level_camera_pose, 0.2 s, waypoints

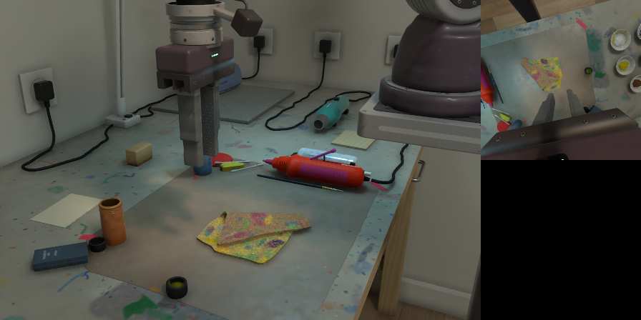R -53 234 591, 0 100 0, -44 0 -90, 30. Camera 381, 0 38 92, 100 1 0
R487558398500600500456500410030

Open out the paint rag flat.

R491571397500600500456500410026
